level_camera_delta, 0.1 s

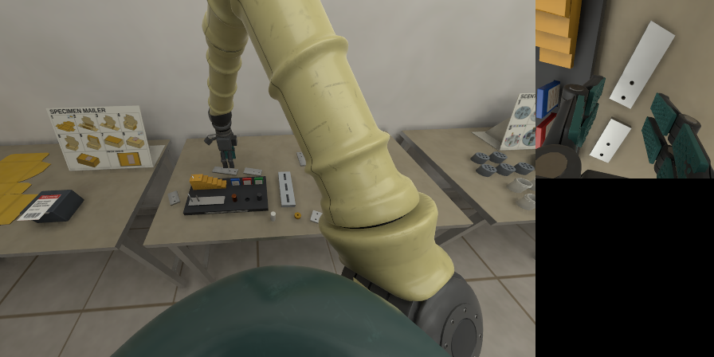R -183 565 641, -1 100 -1, -2 1 100, 55. Base. Head -28 47. Camera 653, 0 73 68, 100 0 0

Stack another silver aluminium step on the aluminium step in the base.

R504525504501519499500 B500500500 E500500
